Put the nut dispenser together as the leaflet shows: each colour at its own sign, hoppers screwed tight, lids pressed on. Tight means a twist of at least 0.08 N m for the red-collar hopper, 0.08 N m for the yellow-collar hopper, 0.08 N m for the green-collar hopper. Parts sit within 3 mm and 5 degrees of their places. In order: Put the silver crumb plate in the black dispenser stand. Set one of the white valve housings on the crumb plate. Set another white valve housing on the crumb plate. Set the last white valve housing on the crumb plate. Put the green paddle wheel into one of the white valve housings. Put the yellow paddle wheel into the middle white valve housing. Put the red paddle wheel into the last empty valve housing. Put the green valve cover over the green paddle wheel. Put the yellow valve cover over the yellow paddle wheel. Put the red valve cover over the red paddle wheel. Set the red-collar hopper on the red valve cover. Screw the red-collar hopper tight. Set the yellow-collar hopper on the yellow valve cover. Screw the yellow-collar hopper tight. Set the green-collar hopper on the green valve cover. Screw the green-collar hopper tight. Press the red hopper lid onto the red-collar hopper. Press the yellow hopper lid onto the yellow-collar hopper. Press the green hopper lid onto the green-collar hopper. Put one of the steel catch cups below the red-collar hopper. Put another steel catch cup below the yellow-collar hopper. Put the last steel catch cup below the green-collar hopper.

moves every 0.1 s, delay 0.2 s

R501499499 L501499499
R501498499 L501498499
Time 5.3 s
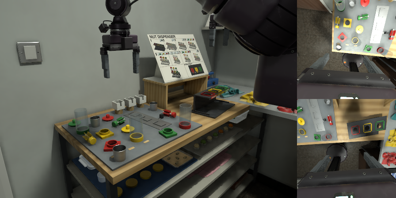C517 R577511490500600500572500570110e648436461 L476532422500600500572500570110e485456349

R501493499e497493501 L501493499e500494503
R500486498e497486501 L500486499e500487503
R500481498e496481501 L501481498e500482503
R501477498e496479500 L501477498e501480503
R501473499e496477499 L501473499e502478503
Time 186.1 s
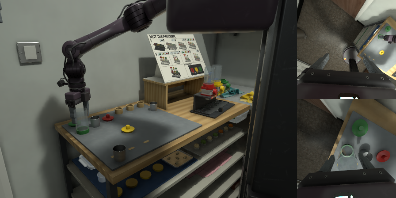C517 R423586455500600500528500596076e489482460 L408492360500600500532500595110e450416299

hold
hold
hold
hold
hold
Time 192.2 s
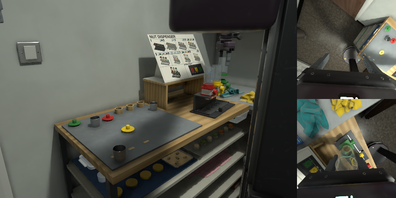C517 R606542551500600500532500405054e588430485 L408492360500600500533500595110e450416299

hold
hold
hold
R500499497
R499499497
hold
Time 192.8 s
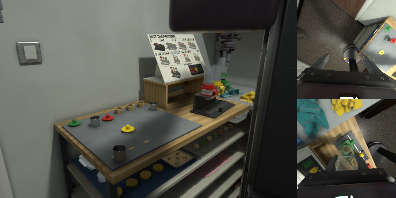C517 R606542551500600500532500405054e587430485 L408492360500600500532500595110e450416299

hold
R502502498
R503505498
R503507499
R503507500
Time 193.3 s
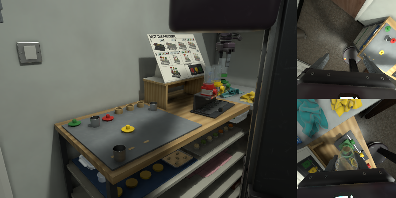C517 R606543551500600500532500405054e588430485 L408492360500600500532500595110e450416299

R502506499
R501506499
R501506499
R501505498
hold
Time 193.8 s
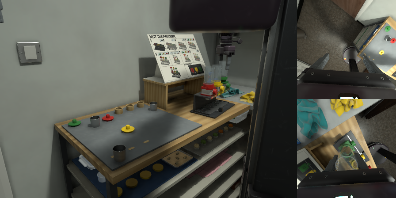C517 R606547551500600500532500405054e587433486 L408492360500600500533500595110e450416299

hold
hold
R501500499500516500507
R501500499500534500500
R501500499500545500500
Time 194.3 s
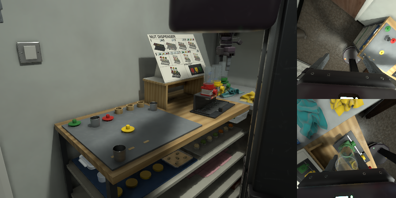C517 R607548551500600500529500404054e587434486 L408492360500600500532500595110e450416299

R501500499500550500500e509512497
R501500499500551500500
R501500499500552500500
R501500499501552500500
R501500499501552500500
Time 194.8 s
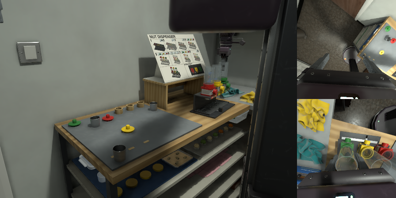C517 R607548551500600500444500417055e591439485 L408492360500600500532500595110e450416299

R501500499500552500500e506515498
R501500499500552500500
R501500499501552500500
R502500499501552500500
R502500499501553500500
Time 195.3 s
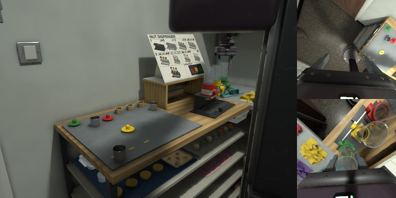C517 R606548551500600500400500502055e595445483 L408492360500600500532500595110e450416299

R502501500500552500500e502516500
R502501500500552500500
R502501499500552499500
R502501499501552499500
R503500499501552500500
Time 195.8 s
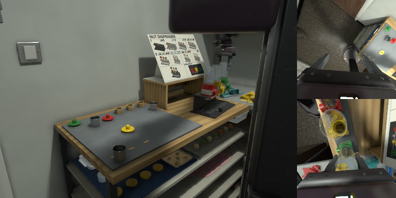C517 R606549551500600500448500585055e597452482 L408492360500600500532500595110e450416299

R503500499500552500500e498507501
R502501499500553500500e498503502
R502501499500552499500
R502501499501552499500e501501500
R502501499501552499500
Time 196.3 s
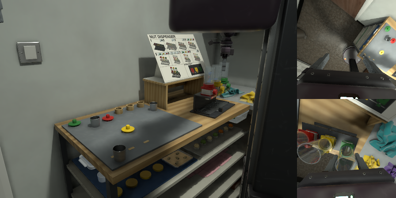C517 R606549551499600499544501590055e598456482 L408492360500600500533500595110e450416299

R502501499500552500500e498499501
R502501499500552500500e498498501
R502500499500552499500e499500501
R502500498500553499500e500502501
R502500498501552499500e501500499
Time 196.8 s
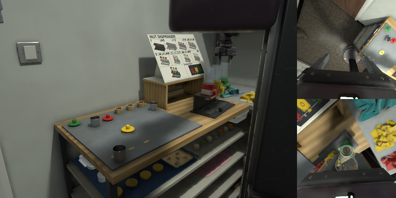C517 R606549551499600500599501512055e598456482 L408492360500600500532500595110e450416299

R502501498501552499500e501498500
R501501498500552500514
R501501499500548500510
R501501499500538500500
R501501499500508500500
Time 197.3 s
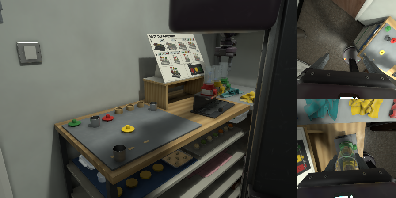C517 R607549551499600500565500424055e598457481 L408492360500600500532500595110e450416299

R501499498500477500500
R500498498500459500500
R499498498501452500500
R499498498501450500500
R500499498500451500500
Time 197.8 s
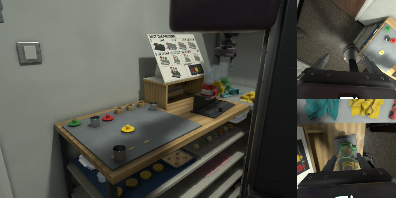C517 R607550551500600500579500439065e598457481 L408492360500600500533500595110e450416299

R501499499500451500500
R501499499500450500500
R500499499500450500500
R500499499500450500500
R501499498500450500500
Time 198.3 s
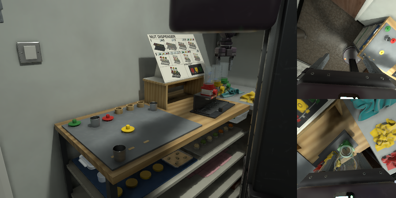C517 R607550551500600500596500529065e597450482 L408492360500600500532500595110e450416299

R501499498501450500500
R500499499501451500500
R501499499500451500500
R501500499500450500500
R500499498500450500500
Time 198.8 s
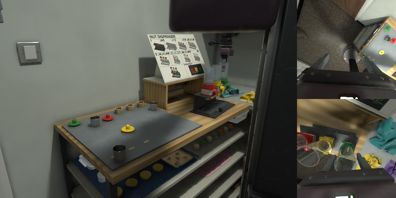C517 R607549551500600500532500595065e594443484 L408492360500600500532500595110e450416299

R501498498501450500500
R501499499501451500487
R501499499500455500500
R500499498500461500500
R501498499501477500500
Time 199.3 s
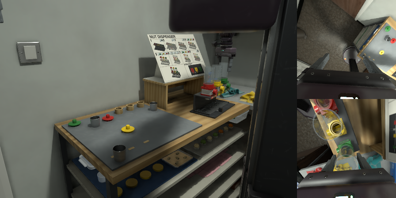C517 R607550551500600500441500581065e590438485 L408492360500600500533500595110e450416299

hold
hold
hold
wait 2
R501499498500516500500
R501500498500533500500
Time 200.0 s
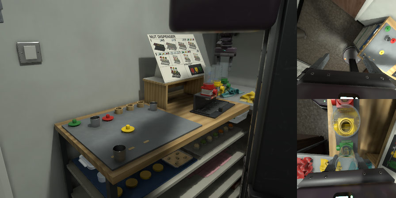C517 R607549551500600500421500561054e588436486 L408492360500600500532500595110e450416299

R501500499500542500500
R500500499500547500500
R500500498500550500500
R501499498500550501500
R501499499500549501500e508515497
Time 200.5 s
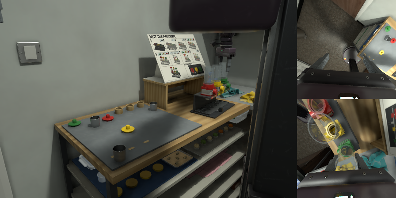C517 R607550551501600500470500595054e591439485 L408492360500600500532500595110e450416299

R500500500500550500500
R500500499500550500500
R501500499501549500500
R501499499501550500500
R501499499501550500500
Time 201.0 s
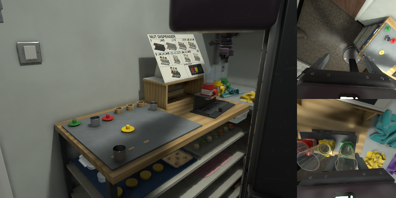C517 R606550551500600499560501580054e595445484 L408492360500600500533500595110e450416299

R502500499500549500500
R502500499500550500500
R502500499501550499500
R502500499501550499500
R502500500501550500500
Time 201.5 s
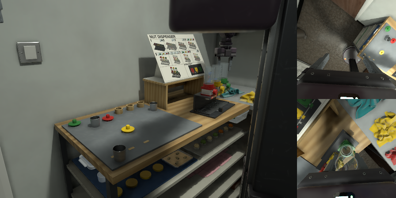C517 R606550551499600499600501497054e597452482 L408492360500600500532500595110e450416299

R502500500500549500511
R502500499500545500500
R502500499500536499500
R501500498501507499500
R501500498501477500500
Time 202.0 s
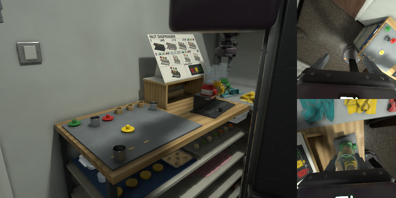C517 R607550551499600500557500418054e598457482 L408492360500600500532500595110e450416299

R501498499500459500500
R500498499500452500500
R499499498500450500500
R500499498500450500500
R500499498500450500500
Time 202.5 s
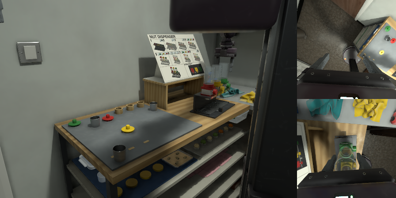C517 R607550551500600500584500446065e598455482 L408492360500600500533500595110e450416299

R501499498500450500500
R501499499500451500500
R500499499500450500500
R500498499501450500500
R500498499501451500500e496492502
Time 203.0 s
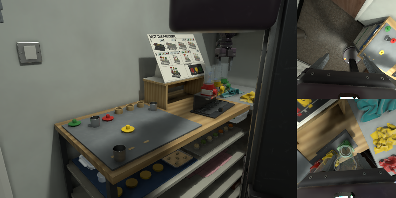C517 R607550551500600499592500538065e596448483 L408492360500600500533500595110e450416299

R501499499500451500500
R501499499500450500500
R501499499500450500500
R501499499500450500500
R501499498500451500500
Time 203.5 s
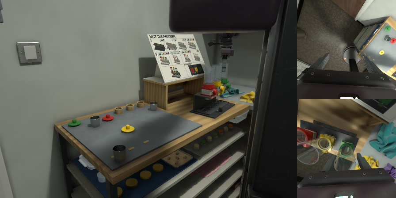C517 R607550551500600500522500598065e593442484 L408492360500600500532500595110e450416299

R500499498500451500487
R500499499501454501500
R501499498501461501500
R502498498500477500500
R501498498500495500500
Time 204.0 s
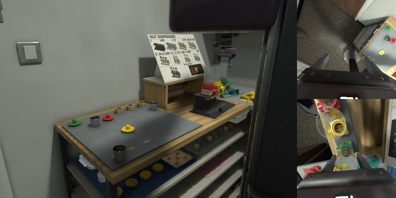C517 R606550551500600500435500576065e589437486 L408492360500600500532500595110e450416299

R500500499500515500500
R500500499500532500500
R501499498500542500500
R501499498500547500500
R501499499500549500500e508512497
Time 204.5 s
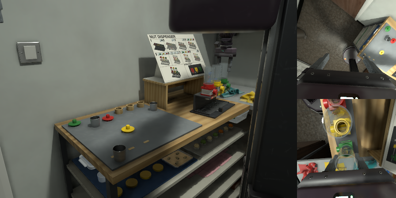C517 R607550551500600500438500578054e589437486 L408492360500600500532500595110e450416299

R501499499500550500500
R501499499500550500500
R501499499500550500500
R500499499500549500500
R500500499500549499500
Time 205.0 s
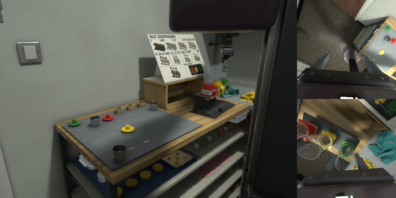C517 R607550551500600500526501597054e594443484 L408492360500600500532500595110e450416299

R500500499501549499500
R501499499501549500500
R502499499501550500500
R502500499500550500500
R502500499500550500500
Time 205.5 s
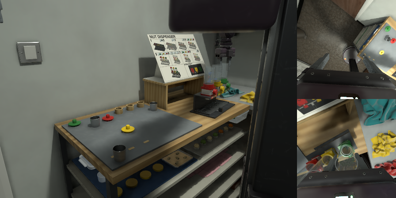C517 R606550551500600500594500535054e596449483 L408492360500600500532500595110e450416299

R501500499500548500500
R501500499500545500500
R501500499500542500500
R502500499500537499500
R502499499500532499500
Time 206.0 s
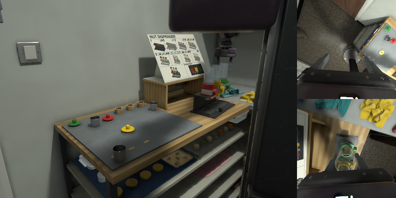C517 R606550551499600500585500447053e597455482 L408492360500600500532500595110e450416299

R501499499500527500506
R501499498500522500500
R500499498500513500500
hold
hold
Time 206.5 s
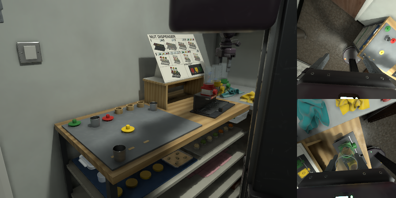C517 R607550551500600500543500410054e598458482 L408492361500600500533500595110e450416299

hold
hold
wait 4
R500498498501501500516
hold
hold
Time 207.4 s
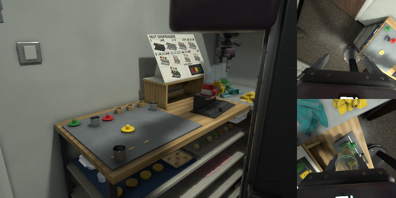C517 R607550551500600500540500408054e598458482 L408492360500600500532500595110e450416299

R500499499
hold
hold
hold
hold
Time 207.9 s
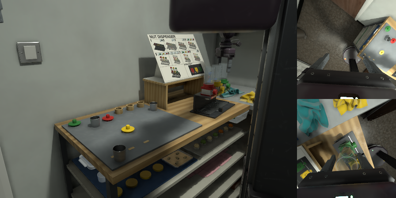C517 R606550551500600500540500408070e598458481 L408492360500600500532500595110e450416299

R501492498500495500500
R501481498500485500500
R499472497500476500500
R494465495500470500500e503471496
R481466492500468500500e504462493
R464474485501470499500e506465489
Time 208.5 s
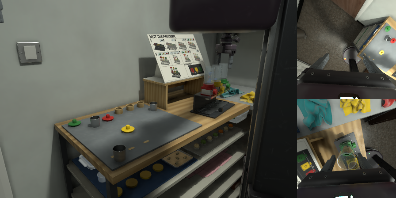C517 R606543551500600500558500418070e600454480 L408492361500600500533500595110e450416299

R450484481502473499470e508475486
R444493478502473499500e506488490
R443503478502473499500
R443511479502474500500
R443516479502475500500
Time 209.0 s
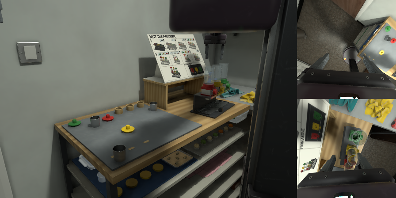C517 R585532543501600503592500462063e604439473 L408492360500600500532500595110e450416299

R444519478503475500500
R445521477503475500500
R445522477502475501500
R444522478502474501500
R444523479503475501500
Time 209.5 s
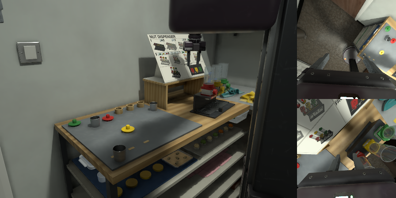C517 R554541532500600508600499510040e601440477 L408492361500600500533500595110e450416299

R444523478502475501500
R443522477502475502500
R443521477502475502500
R443521478502475502500
R444521479502475502500
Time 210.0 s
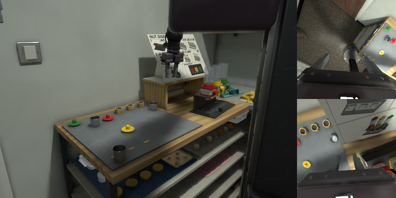C517 R523554520493599510583500555040e587446489 L408492360500600500532500595110e450416299

R444522478502475502500
R445522478502475503500
R445521478502475503500
R446520479501475503500e452519506
R445521479501475503500e449519502
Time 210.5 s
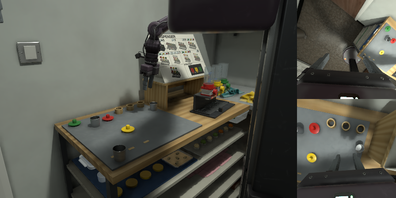C517 R491567508485598508548500588040e566458498 L408492360500600500532500595110e450416299

R444521479501475503500
R445522477500475502500
R448519480500477502500
R456517483501481503500
R468514487501485502500
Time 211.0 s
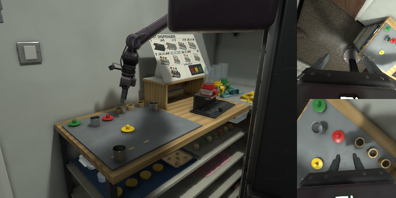C517 R460579496478598500501500600040e539470497 L408492360500600500532500595110e450416299

R480511491500490501500
R489506495500495501500
hold
hold
hold
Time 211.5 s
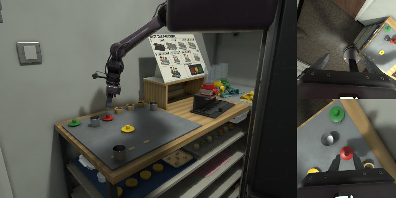C517 R444587490477597494476500597040e523476491 L408492360500600500532500595110e450416299

hold
hold
hold
R501499500
R502499500
hold
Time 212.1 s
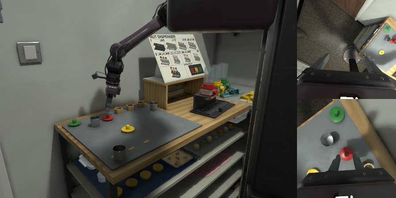C517 R444587490476597494476500597040e523476491 L408492360500600500532500595110e450416299

hold
hold
R500508498
R500516498
R501518498
R501516498
